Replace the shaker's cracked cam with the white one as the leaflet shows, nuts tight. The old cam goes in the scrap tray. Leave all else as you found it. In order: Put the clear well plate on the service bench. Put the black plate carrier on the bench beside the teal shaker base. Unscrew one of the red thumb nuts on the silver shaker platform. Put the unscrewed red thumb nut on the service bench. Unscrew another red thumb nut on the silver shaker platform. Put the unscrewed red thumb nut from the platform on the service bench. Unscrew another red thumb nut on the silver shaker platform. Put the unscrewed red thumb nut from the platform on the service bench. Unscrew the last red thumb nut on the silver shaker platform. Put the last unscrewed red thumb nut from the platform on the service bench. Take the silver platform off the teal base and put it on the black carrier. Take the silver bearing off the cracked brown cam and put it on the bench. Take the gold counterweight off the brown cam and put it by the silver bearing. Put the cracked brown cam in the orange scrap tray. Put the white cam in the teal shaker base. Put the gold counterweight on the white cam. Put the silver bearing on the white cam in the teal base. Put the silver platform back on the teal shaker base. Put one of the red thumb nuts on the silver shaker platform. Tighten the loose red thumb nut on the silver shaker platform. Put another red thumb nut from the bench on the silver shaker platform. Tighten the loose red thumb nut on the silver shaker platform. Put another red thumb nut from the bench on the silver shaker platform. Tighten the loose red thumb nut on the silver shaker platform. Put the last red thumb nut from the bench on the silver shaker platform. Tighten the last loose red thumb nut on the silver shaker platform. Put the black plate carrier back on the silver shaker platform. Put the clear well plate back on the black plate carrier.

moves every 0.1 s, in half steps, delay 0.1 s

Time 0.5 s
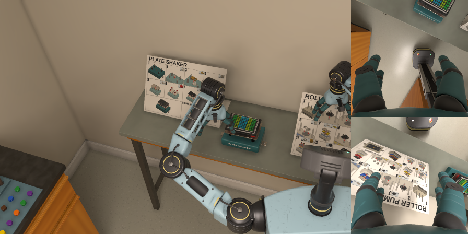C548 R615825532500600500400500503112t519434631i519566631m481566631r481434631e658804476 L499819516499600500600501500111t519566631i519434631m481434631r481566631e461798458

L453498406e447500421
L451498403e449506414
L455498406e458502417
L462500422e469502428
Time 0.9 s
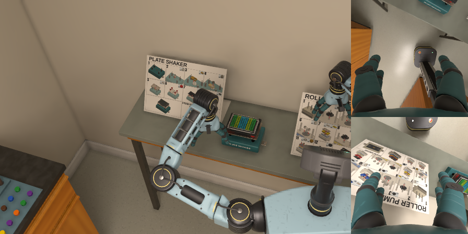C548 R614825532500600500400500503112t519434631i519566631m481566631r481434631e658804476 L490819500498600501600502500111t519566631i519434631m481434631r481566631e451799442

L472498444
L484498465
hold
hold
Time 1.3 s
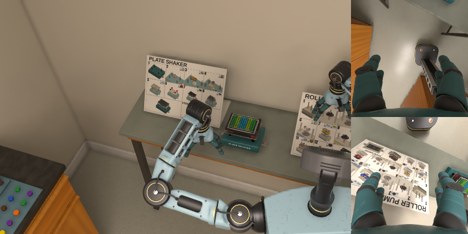C548 R614825532500600500400500503112t519434631i519566631m481566631r481434631e658804476 L485819491499600500600501500111t519566631i519434631m481434631r481566631e448800434

hold
L501500497
hold
hold
hold
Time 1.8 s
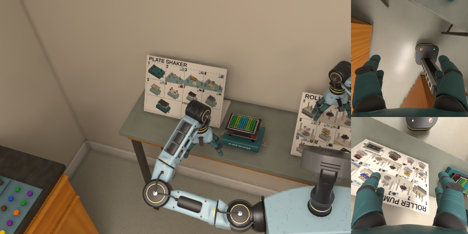C548 R614825532500600500400500503112t519434631i519566631m481566631r481434631e658804476 L485819491499600500600501500111t519566631i519434631m481434631r481566631e448800434

L502498495
hold
hold
L503498497
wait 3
B502502499
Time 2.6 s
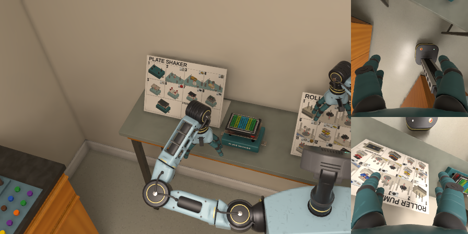C548 R614825532500600500400500503112t519434631i519566631m481566631r481434631e658804476 L485819491499600500600501500111t519566631i519434631m481434631r481566631e448800434

B506508498
B513516497
B520525495
B526532493
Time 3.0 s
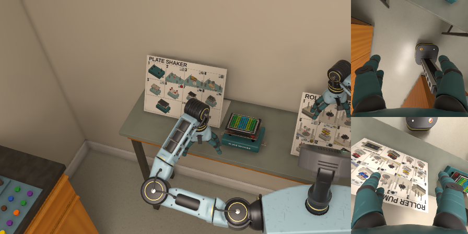C548 R612825534499600501400499504112t519434631i519566631m481566631r481434631e655804478 L483819494498600500600502499111t519566631i519434631m481434631r481566631e445800437

B532539491
B536545490
L499498496 B540549489
B543552488
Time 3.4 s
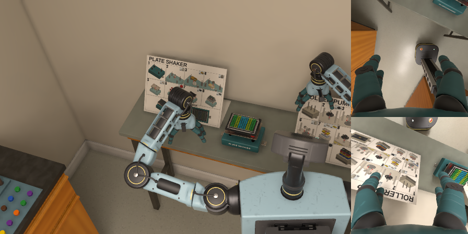C548 R598825548500600500400500506112t519434631i519566631m481566631r481434631e642804489 L468819511499600500600501497111t519566631i519434631m481434631r481566631e431800453

B545554487
B545556487
B544555488
B543553488
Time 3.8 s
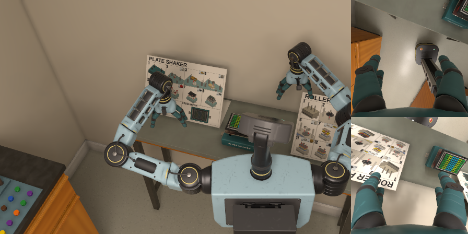C548 R579825568500600500401500510112t519434631i519566631m481566631r481434631e619804509 L447819537499600500600501493111t519566631i519434631m481434631r481566631e406800483

B541549489
B537545490
B532539491
B526533492
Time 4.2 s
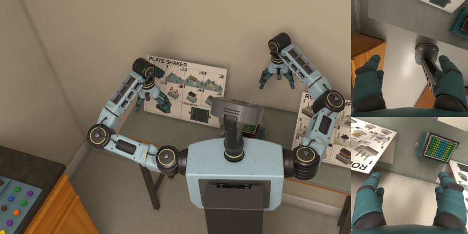C548 R565825584500600500401500513112t519434631i519566631m481566631r481434631e604804523 L433820556499600500599501490111t519566631i519434631m481434631r481566631e390800503

B521526494
B514518496
B507509498
hold
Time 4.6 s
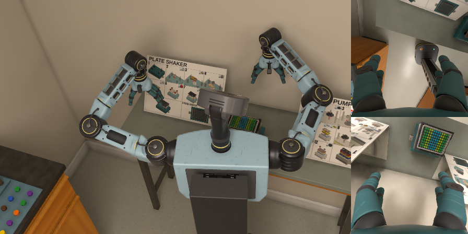C548 R560825590500600500401500515112t519434631i519566631m481566631r481434631e598804528 L427820564499600500599501488111t519566631i519434631m481434631r481566631e383800511

hold
hold
hold
hold
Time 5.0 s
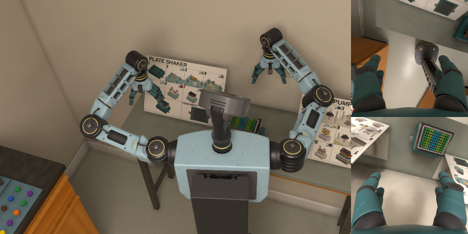C548 R561825589500600500401499515112t519434631i519566631m481566631r481434631e597804529 L428819563498600500599502488111t519566631i519434631m481434631r481566631e383800512

hold
hold
hold
hold
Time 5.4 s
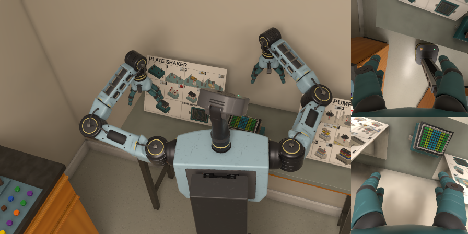C548 R560825590500600500401500515112t519434631i519566631m481566631r481434631e597804529 L427819564499600500599501488111t519566631i519434631m481434631r481566631e383800512

hold
hold
R498502496500498500500t500501500i500499500m500499500r500501500
R493510490500490500500t500505500i500495500m500495500r500505500e504496498
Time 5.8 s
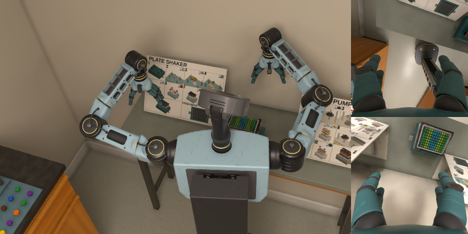C548 R560825590500600500401500514112t519434631i519566631m481566631r481434631e597804529 L427819564499600500599501488111t519566631i519434631m481434631r481566631e383800512

R483522484500476500500e510496493
R465544470500452500500t500505500i500496500m500496500r500504500e515494490
R449566458500430500500t500504501i500493502m500493502r500507502e517496489
R434584445500414500500t500515502i500477503m500477503r500523503e517512489
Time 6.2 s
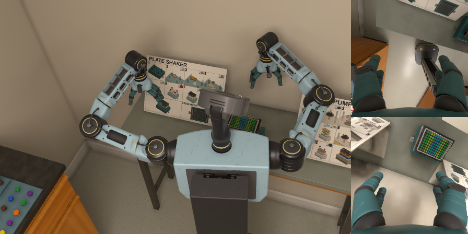C548 R555832586500600501400500491103t519441631i519560632m481560632r481440632e599803527 L427819564499600500599501488111t519566631i519434631m481434631r481566631e383800512

R425592441499406503500t500505501i500493502m500493502r500507502e509528496
R421596438499402503500t500511501i500483501m500483501r500517501e499538503
R421596438498400501500t500491498i500512497m500512497r500488497
R424592439498402501500
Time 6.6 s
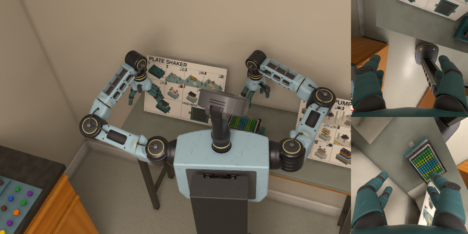C548 R543846577500600501416500446079t519451633i519545634m481545634r481455634e601807527 L427819564499600500599501488111t519566631i519434631m481434631r481566631e383799512

R428586444498408501500
R445568455499428503500t500497499
R460550468499448503500
R480526481
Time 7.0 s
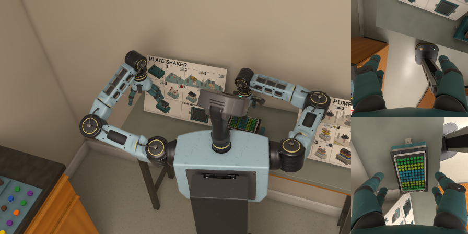C548 R532860568500600500453500412102t519441631i519559631m481559631r481441631e598813528 L427819564499600500599501488111t519566631i519434631m481434631r481566631e383800512

R493512490501488502500
hold
hold
R501498497500500500500
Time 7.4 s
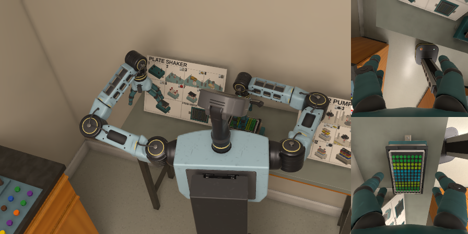C548 R530862567499600500461500408103t519441631i519559631m481559631r481441631e597815529 L427819564499600500599501488111t519566631i519434631m481434631r481566631e383800512

hold
R502506499
R504518503
R504536505
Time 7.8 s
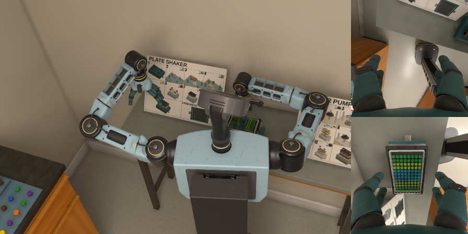C548 R530863567500600500461500408103t519441631i519559631m481559631r481441631e597815529 L427819564499600500599501488111t519566631i519434631m481434631r481566631e383800512

R504548505
R504550503
R503538501
R502524499
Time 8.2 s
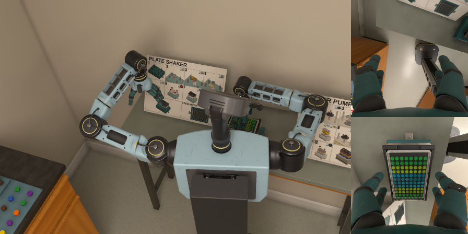C548 R530871568500600499461499408103t519441631i519559631m481559631r481441631e596819529 L427819564499600500599501488111t519566631i519434631m481434631r481566631e383800512

hold
hold
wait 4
R505498496
hold
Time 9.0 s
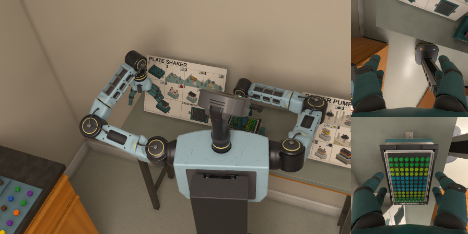C548 R530872568500600500461500408103t519441631i519559631m481559631r481441631e596819528 L427819564499600500599501488111t519566631i519434631m481434631r481566631e383800512

hold
hold
hold
Rt500512500i500488500m500488500r500512500
hold
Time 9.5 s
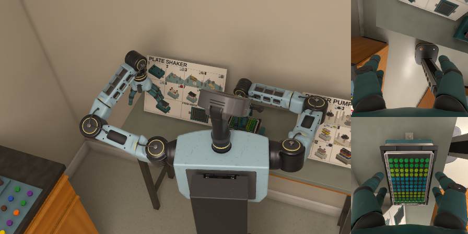C548 R530872568500600500461500408102t519441631i519559631m481559631r481441631e597819528 L427819564499600500599501488111t519566631i519434631m481434631r481566631e383800512

Rt500512500i500489500m500489500r500511500
Rt500505500i500496500m500496500r500504500
Rt500505500i500496500m500496500r500504500
Rt500501500i500496500m500496500r500504500
Ri500501500m500501500r500504500
Rt500503500i500497500m500497500r500502500
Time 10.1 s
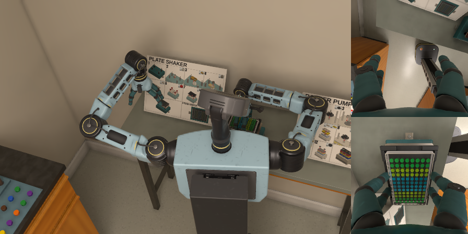C548 R530872568500600500461500408077t519454631i519548631m481547631r481454631e597819528 L427819564499600500599501488111t519566631i519434631m481434631r481566631e383800512

Rt500507500i500492500m500492500r500507500
Rt500510500i500485500m500485500r500513500
Rt500510500i500485500m500485500r500514500
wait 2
R501492497
R501486497
R501480497
R501478497
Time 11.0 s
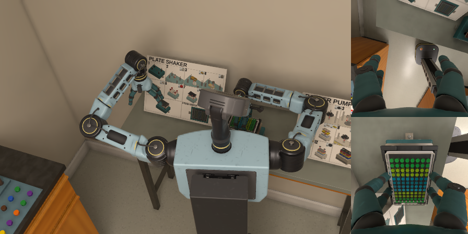C548 R530872568500600500461500408076t519455631i519547631m481547631r481455631e597819528 L427819564499600500599501488111t519566631i519434631m481434631r481566631e383800512

hold
hold
R503496496
hold
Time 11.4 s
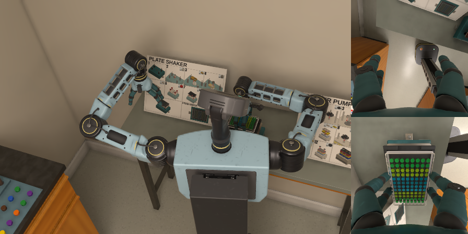C548 R530869568500600500461500408076t519455631i519547631m481547631r481455631e597818528 L427819564499600500599501488111t519566631i519434631m481434631r481566631e383800512

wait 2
R504492505
R509486514
R517482536
R527486560
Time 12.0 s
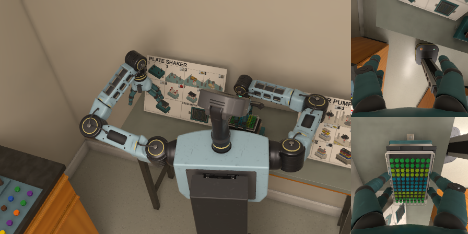C548 R531867570500600500461500408076t519455631i519547631m481547631r481455631e597817529 L427819564499600500599501488111t519566631i519434631m481434631r481566631e383800512

R538494588
R546502604
R550510612
R551518609
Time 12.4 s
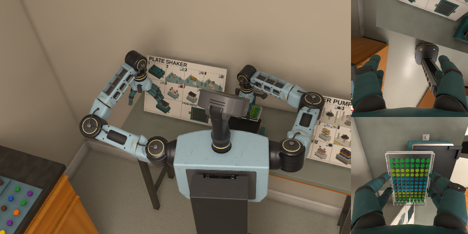C548 R538867587499600499461498408076t519455631i519547631m481547631r481455631e591816531 L427819564499600500599501488111t519566631i519434631m481434631r481566631e383800512

R542538591
R532560567
R518590538
R509610514
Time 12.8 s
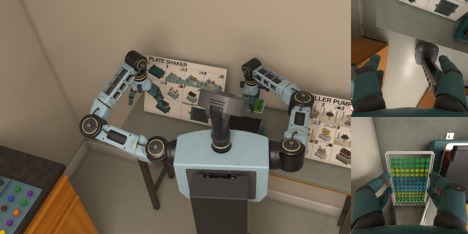C548 R543874600499600498461498408076t519455631i519547631m481547631r481455631e585817534 L427819564499600500599501488111t519566631i519434631m481434631r481566631e383800512

R503616501
R503606496
R501584497
R501560497
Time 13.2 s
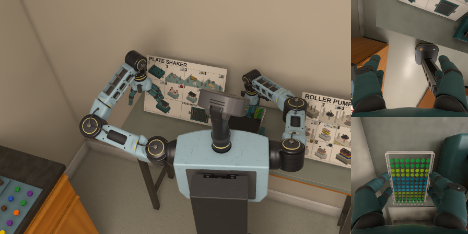C548 R544894601499600499461499408076t519455631i519547631m481547631r481455631e578826534 L427819564499600500599501488111t519566631i519434631m481434631r481566631e383800512

R501534497
R503518496
hold
R501502497
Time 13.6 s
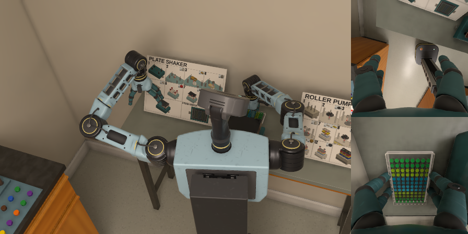C548 R544899601500600500461499408076t519455631i519547631m481547631r481455631e577828534 L427819564499600500599501488111t519566631i519434631m481434631r481566631e383800512

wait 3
Rt500507500i500489500m500489500r500510500
Rt500502500i500496500m500496500r500503500
Rt500499500i500501500m500501500r500499500
Rt500497500i500503500m500503500r500497500
Rt500495500i500505500m500505500r500495500
Rt500485500i500514500m500515500r500485500
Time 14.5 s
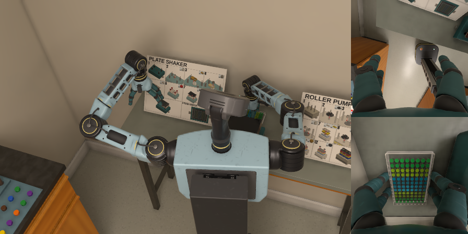C548 R544899601500600500461500408080t519453631i519549631m481549631r481453631e577829534 L427819564499600500599501488111t519566631i519434631m481434631r481566631e383800512

Rt500488500i500510500m500511500r500488500
Rm500507500
Rm500501500r500498500
hold
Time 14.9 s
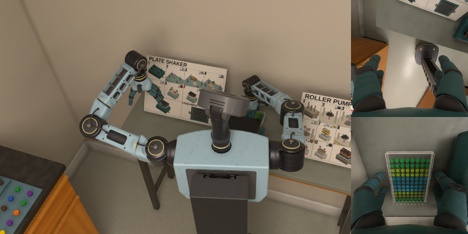C548 R544899601500600500461500408103t519440631i519559631m481560631r481440631e577829534 L427819564499600500599501488111t519566631i519434631m481434631r481566631e383800512

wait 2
R503482496t500494500i500507500m500506500r500493500
R504462498
R504426498
R504398498
R501378493
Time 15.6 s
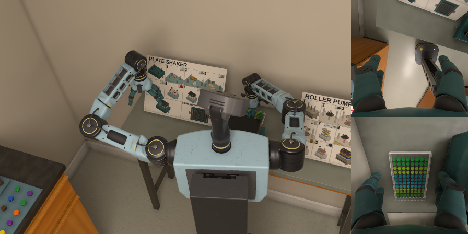C548 R544892601500600500461500408112t519434631i519566631m481566631r481434631e580824534 L427819564499600500599501488111t519566631i519434631m481434631r481566631e383800512

R498372487
R490392465
R478420440
R464456407
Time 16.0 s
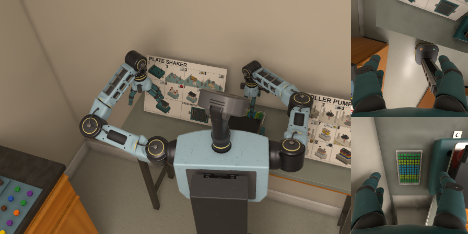C548 R543872598500600501461501408112t519434631i519566631m481566631r481433631e587817533 L427819564499600500599501488111t519566631i519434631m481434631r481566631e383800512

R456480386
R452496374
R453502376
R462502398
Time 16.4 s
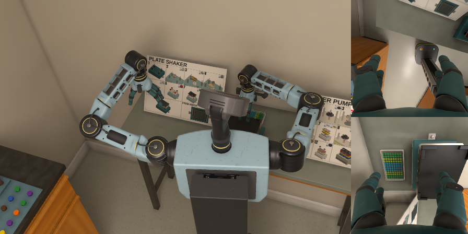C548 R536868583500600501461501408112t519434631i519566631m481566631r481433631e594817530 L427819564499600500599501488111t519566631i519434631m481434631r481566631e383800512

R472502425
R485502456
hold
hold
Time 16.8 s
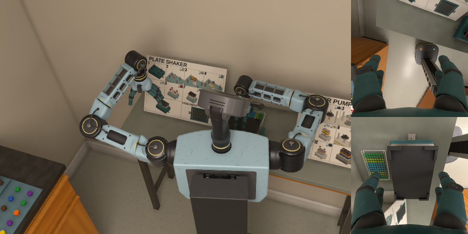C548 R531869569500600501461501408112t519434631i519566631m481566631r481433631e597818528 L427819564499600500599501488111t519566631i519434631m481434631r481566631e383800512

hold
hold
R501508497
R499516498
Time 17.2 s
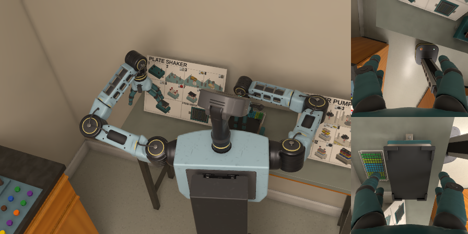C548 R531869568500600500461500408112t519434631i519566631m481566631r481433631e597818528 L427819564499600500599501488111t519566631i519434631m481434631r481566631e383800512

R499528498
R499532498
R501530497
R501520497
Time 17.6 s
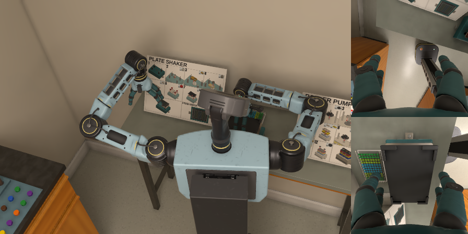C548 R530873568500600500461500408112t519434631i519566631m481566631r481433631e596820528 L427819564499600500599501488111t519566631i519434631m481434631r481566631e383800512

hold
hold
R501500497
hold
hold
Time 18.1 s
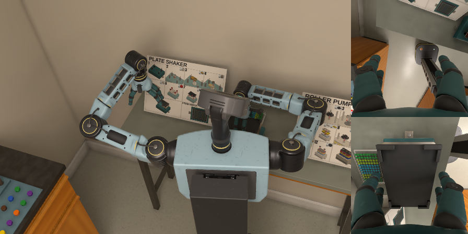C548 R530875568500600500461500408112t519434631i519566631m481566631r481433631e596821528 L427819564499600500599501488111t519566631i519434631m481434631r481566631e383800512

Rt500512500i500488500m500488500r500512500
Rt500513500
Rt500512500i500489500m500489500
Rt500498500i500494500m500494500r500499500
Rt500509502i500488503m500488503r500511503
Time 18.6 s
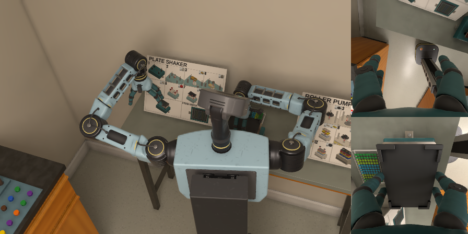C548 R530876568500600500461500408099t519443630i519558631m481557631r481442631e596821528 L427819564499600500599501488111t519566631i519434631m481434631r481566631e383800512

Rt500519502i500474503m500474503r500526503
Rt500528501i500464501m500465501r500540501
Rm500464500
Ri500463500r500537500
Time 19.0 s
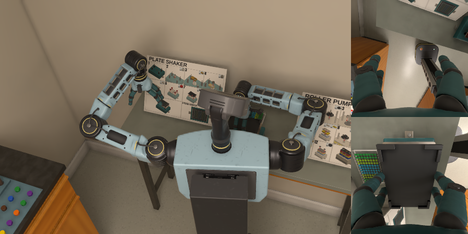C548 R530876568500600500461500408096t519444631i519556632m481556632r481444632e596821528 L427819564499600500599501488111t519566631i519434631m481434631r481566631e383800512

Rm500463500
hold
R503496496
R501492497
R500482496
R500474496
R502472495
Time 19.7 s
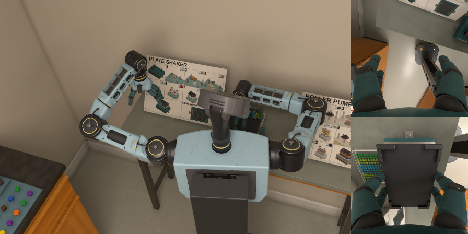C548 R530874568500600500461500408096t519445631i519556632m481556632r481444632e596820528 L427819564499600500599501488111t519566631i519434631m481434631r481566631e383800512

R503476496
hold
hold
R502496499
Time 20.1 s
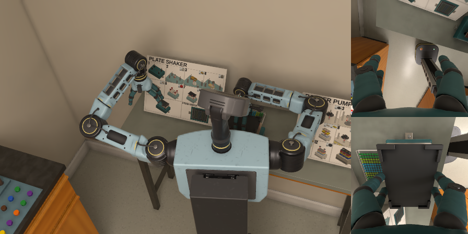C548 R530871568500600500461500408096t519445631i519556632m481556632r481444632e597819528 L427819564499600500599501488111t519566631i519434631m481434631r481566631e383800512

hold
R501498497
hold
hold
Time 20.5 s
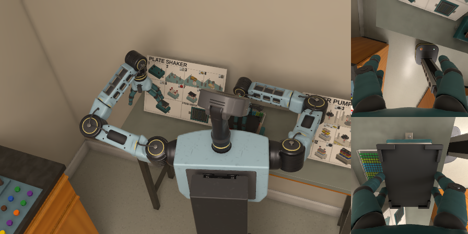C548 R530870568500600500461500408096t519445631i519556632m481556632r481444632e596819528 L427819564499600500599501488111t519566631i519434631m481434631r481566631e383800512

R494492496
R483486497
R453484500
R425488501
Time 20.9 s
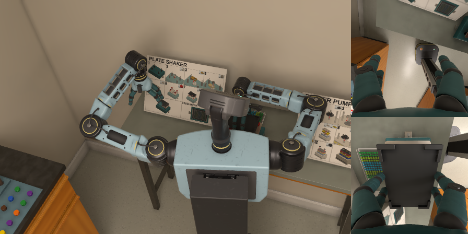C548 R528869568500600500461500408096t519445631i519556632m481556632r481444632e596819529 L427819564499600500599501488111t519566631i519434631m481434631r481566631e383800512

R394498502
R377506502
R367512500
R364516499
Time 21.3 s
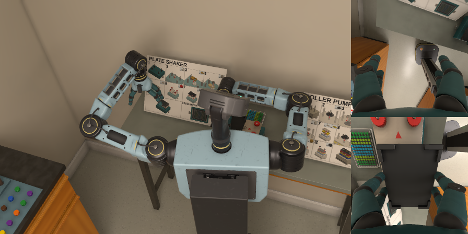C548 R511869569500600499461499408096t519445631i519556632m481556632r481444632e582819535 L427819564499600500599501488111t519566631i519434631m481434631r481566631e383800512

R369520499
R379528498
R405552497
R435576498
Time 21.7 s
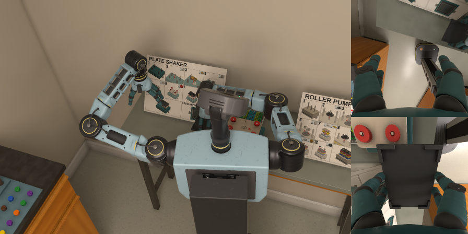C548 R487875569500600499461499408096t519445631i519556632m481556632r481444632e557820537 L427819564499600500599501488111t519566631i519434631m481434631r481566631e383800512

R464598500
R487602500
R499588498
R504566498
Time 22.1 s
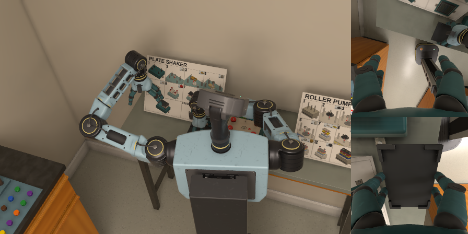C548 R482891569500600499461499408096t519445631i519556632m481556632r481444632e549827534 L427819564499600500599501488111t519566631i519434631m481434631r481566631e383800512

R503540496
R503522496
hold
hold
